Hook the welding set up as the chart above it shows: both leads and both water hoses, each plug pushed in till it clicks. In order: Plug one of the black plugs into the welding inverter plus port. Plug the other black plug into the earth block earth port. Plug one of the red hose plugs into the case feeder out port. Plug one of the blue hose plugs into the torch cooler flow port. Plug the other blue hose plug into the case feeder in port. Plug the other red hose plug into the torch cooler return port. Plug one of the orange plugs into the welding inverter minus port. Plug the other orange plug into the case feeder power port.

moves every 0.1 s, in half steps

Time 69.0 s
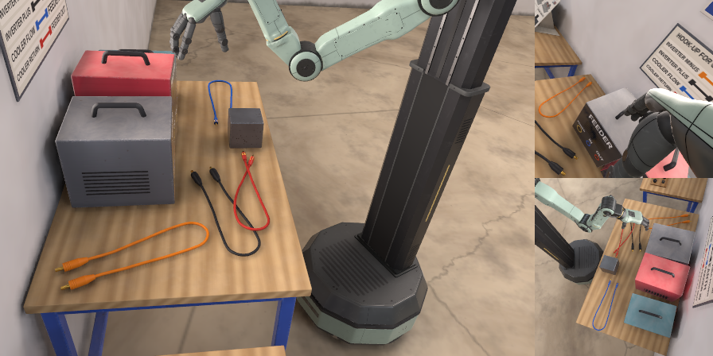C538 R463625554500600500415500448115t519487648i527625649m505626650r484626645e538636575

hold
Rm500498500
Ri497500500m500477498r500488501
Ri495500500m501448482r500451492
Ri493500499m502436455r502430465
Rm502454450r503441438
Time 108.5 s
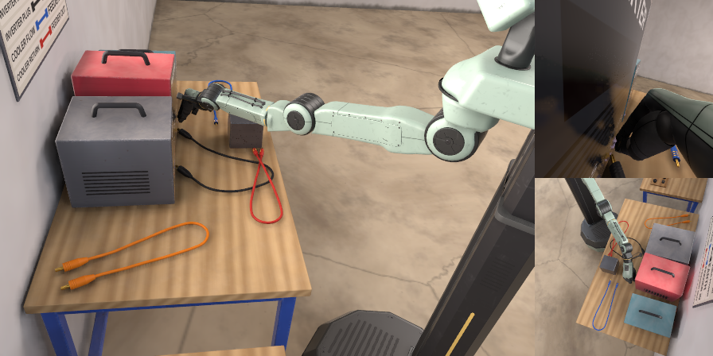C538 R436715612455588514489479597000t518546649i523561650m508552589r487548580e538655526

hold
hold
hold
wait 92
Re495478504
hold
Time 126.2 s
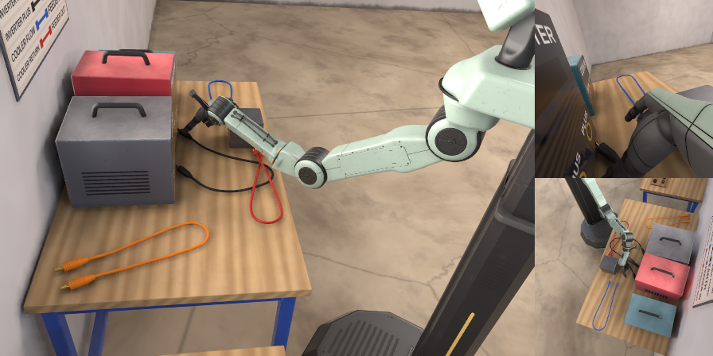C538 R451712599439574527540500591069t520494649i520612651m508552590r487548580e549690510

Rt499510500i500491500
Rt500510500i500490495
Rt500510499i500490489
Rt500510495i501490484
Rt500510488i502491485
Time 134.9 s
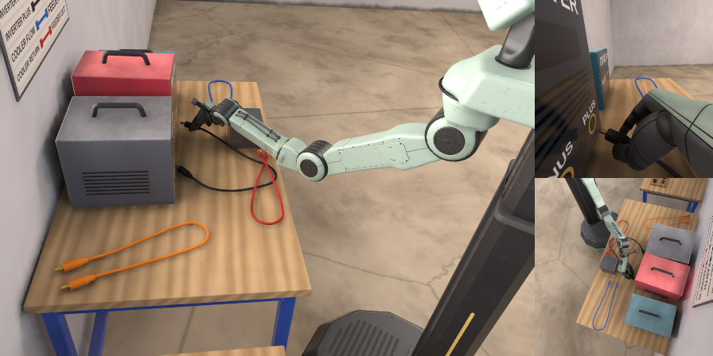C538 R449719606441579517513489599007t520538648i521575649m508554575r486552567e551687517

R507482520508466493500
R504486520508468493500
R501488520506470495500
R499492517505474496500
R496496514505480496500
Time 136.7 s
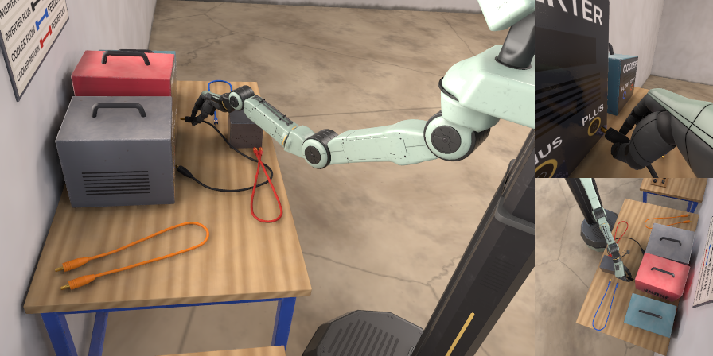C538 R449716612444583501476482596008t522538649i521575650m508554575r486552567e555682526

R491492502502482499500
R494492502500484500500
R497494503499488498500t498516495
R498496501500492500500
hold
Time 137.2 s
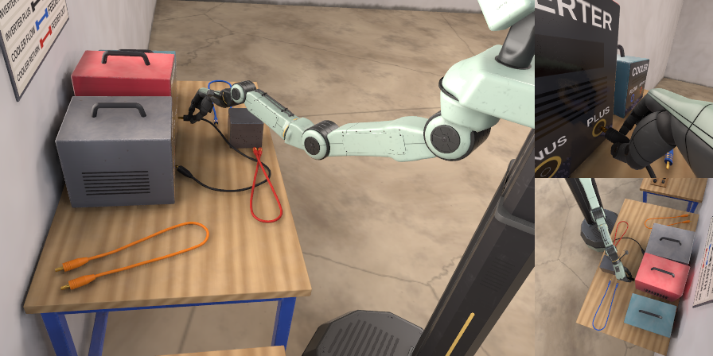C538 R447714612446584494463483591008t522537649i521575650m508554575r486552567e554678530

R500500500
hold
hold
R497500500
R493500498
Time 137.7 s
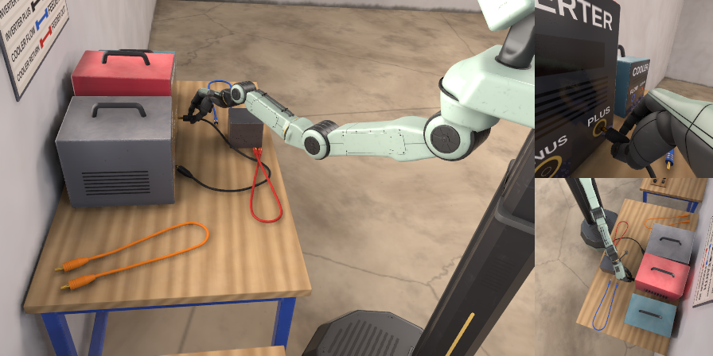C538 R447715612445584494463483591008t522537649i521575650m508554575r486552567e554678530

R493498498t497516495
R494498500
R493498501
R492498499
R493500498
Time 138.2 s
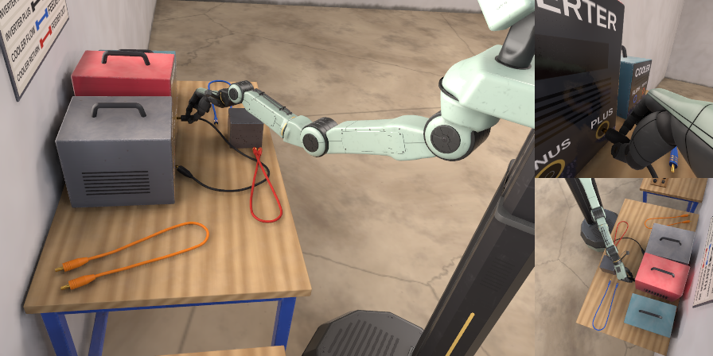C538 R445714612446584494463483591008t522538649i521575650m508554575r486552567e553676530

R493500498
R492498499
R490498498
R487498498
R485498497
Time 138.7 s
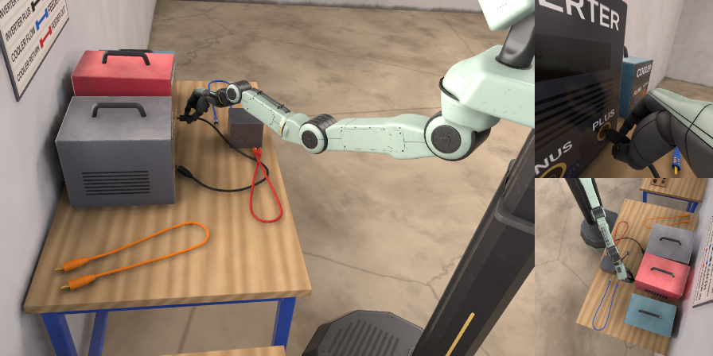C538 R443714612446584494463483591008t520538649i521575650m508554575r486552567e552673531

R486498496
R487498498
R487498498
R488498495
hold
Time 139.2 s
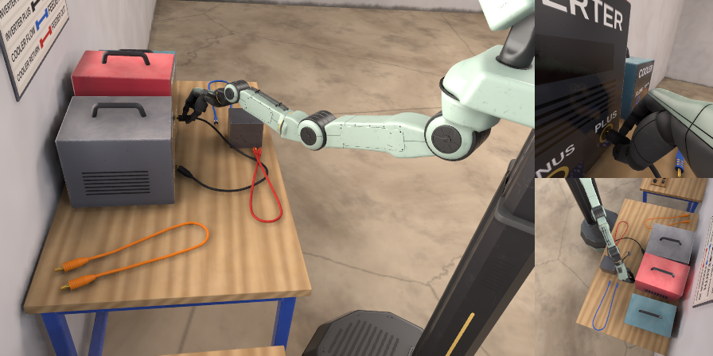C538 R442714612446584494463483591008t519537648i521574649m508554575r486552567e550671531

R499500498500500500500
hold
hold
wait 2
R497500500t501517495
R499498498t502523492i503481493m500500501r500499501
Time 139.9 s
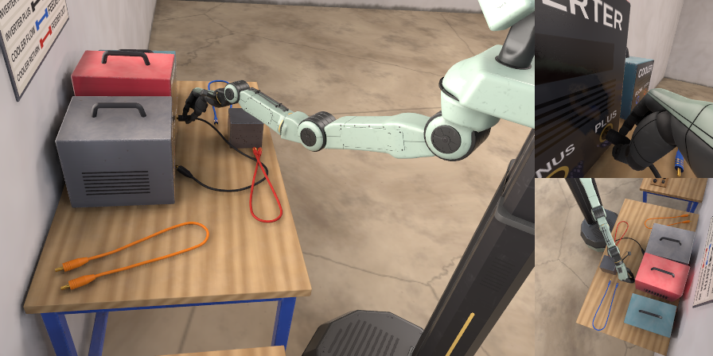C538 R442714612446584494464483592008t519537649i521574649m508554575r486552567e550671531

R497498497t504533487i506471488
Rt504534486i506471487
R496498498t504535486i506469486
R493500498
R489500496
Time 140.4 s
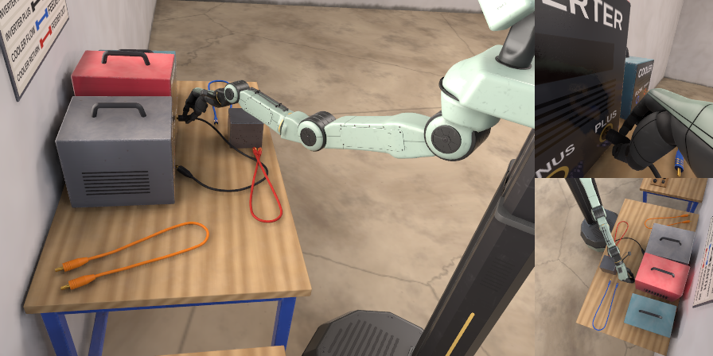C538 R442715612446584494464483592007t520538648i521573649m508554576r487551568e550671531

R486498496
R485498495
R483498496
R482500494
R479500494
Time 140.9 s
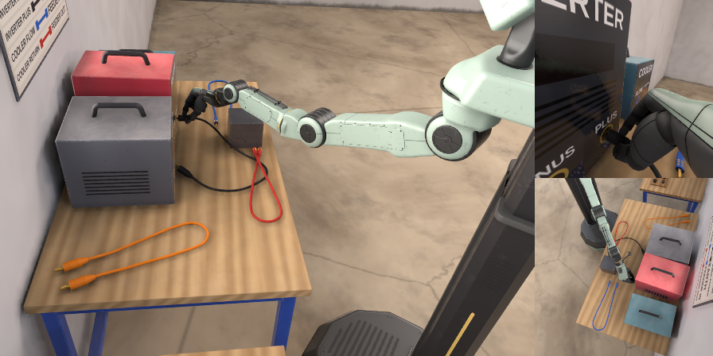C538 R441715612446584494464483592007t518537648i521573649m508554576r487551568e549669531

R478498493
R478498493501496502500
hold
R497504500500502500500 B500500500
hold
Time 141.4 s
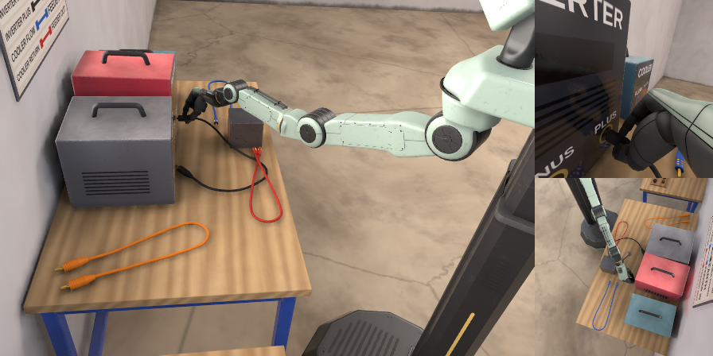C538 R442715612446584495465483592008t519536649i522572648m508554576r487551568e549669531

hold
hold
hold
R493502501
R494502500t505540483i506467485
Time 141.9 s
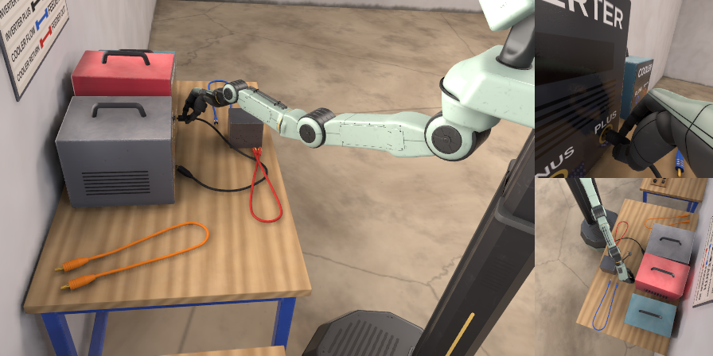C538 R441715612446584495465483592008t519536649i522572648m508554576r487551568e549669531

R493502498t505541482i506467484
R492502497500498500500i506466484
R489502496t505542482
R486502496
R485502495
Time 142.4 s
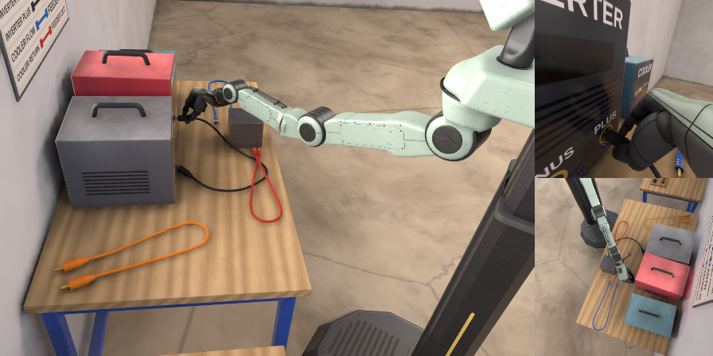C538 R441715613446584495465484592008t519536649i522571649m508554576r487551568e549668532

R483502496
R480502496
R479502494
R477504491
R474504491
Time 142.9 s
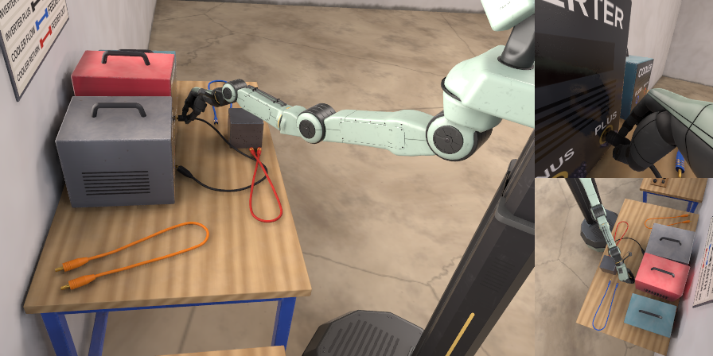C538 R441715613447584495465484592008t517535649i522570648m508554576r487551568e548666532

R471504491
R468504491
R493508501500500500500 B500500500
hold
hold
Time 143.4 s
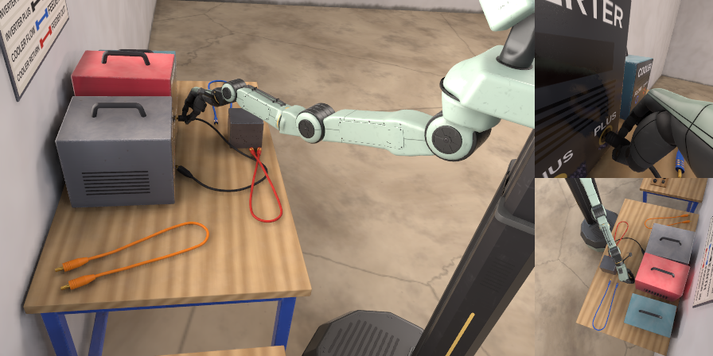C538 R441715613447585495466484593009t517533649i522569648m508554576r487551568e548665532

R492506497
R492506499
hold
hold
R493506498
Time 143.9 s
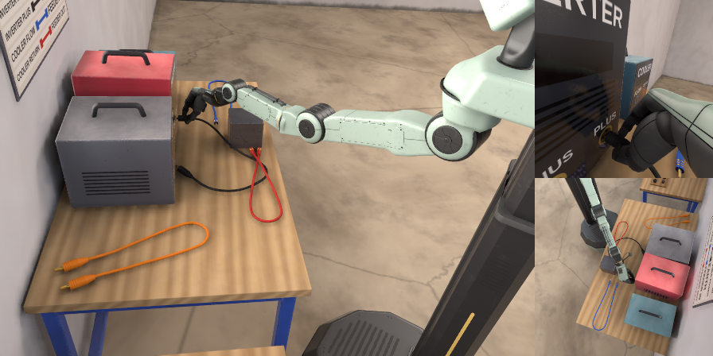C538 R441715613447584495466484593009t518533649i523569648m508554576r487551568e548665532

R495504494
R495504491
R496504493
hold
hold
R496504495
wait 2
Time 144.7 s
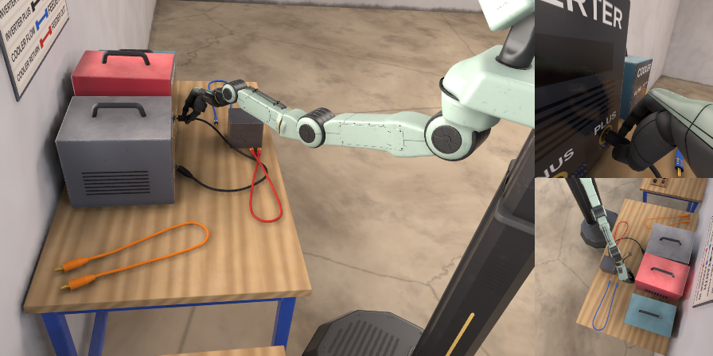C538 R441715613446584495466484593008t518535649i522570649m508554576r487551568e549669531

R493504495
R488504495
R483504493
R482502494
R481502493
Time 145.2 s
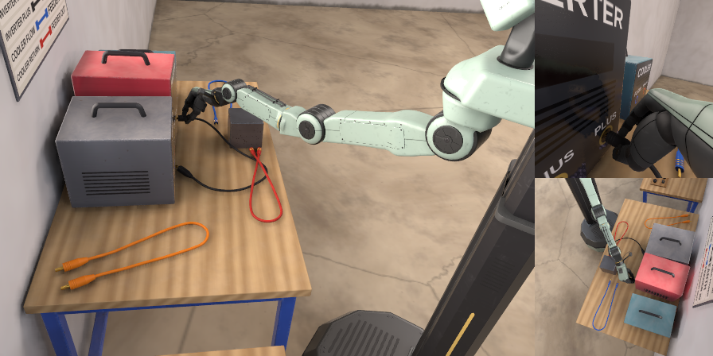C538 R441714613447585495466484593008t517534649i522569648m508554576r487551568e548666532

R481502493
R478502490
hold
R478502490
R477502488500496500500
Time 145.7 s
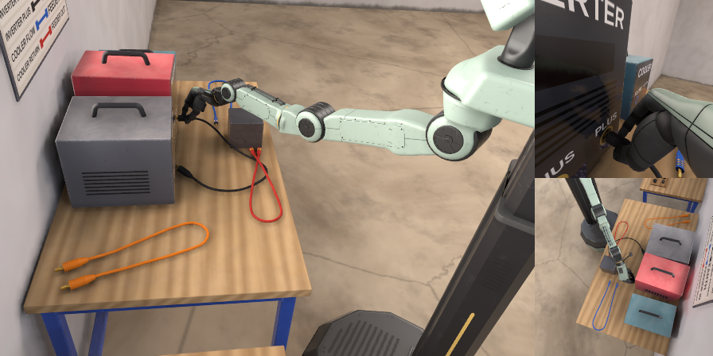C538 R441714613447585495466485593008t516534649i522569648m508554576r487551568e547664532

R478500487
hold
hold
hold
R475502487500498500500
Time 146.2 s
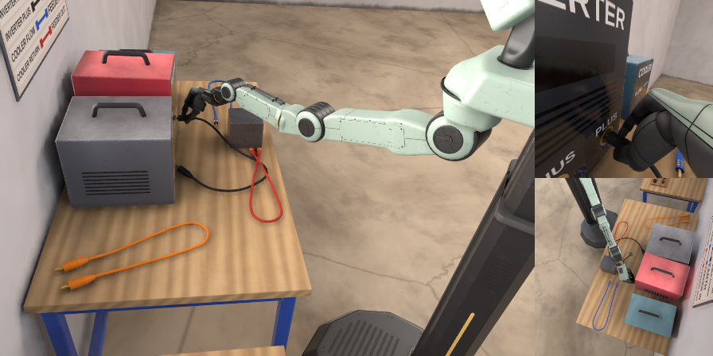C538 R441714613448585495466485593008t516534649i522570648m508554576r487551568e547664532

hold
R478500487
hold
hold
R480502489t508542483i506470485m500500499r500501499
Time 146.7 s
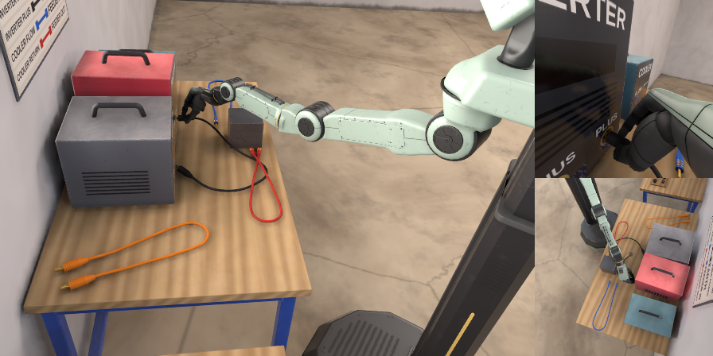C538 R441714613448585495466485593008t516534649i522570648m508554576r487551568e547664532

R485502489t507535487i504476489
R491502489t506530490i503481492
R494502490t505527492i503483494
R494500490t505524493i503485495
R495502491t504522493i502486495
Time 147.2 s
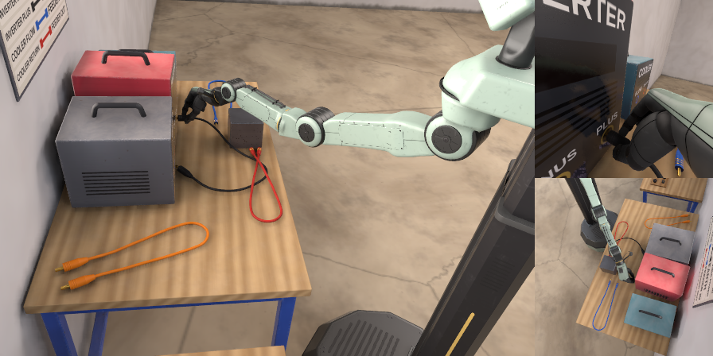C538 R441714612448585495466485593008t518535649i521572649m508554575r486552567e548668531

R496502495t503521494i502486495
R497500497t503520494i502487495
Rt503519495i502487496
R499500496t503518495
Ri502488496
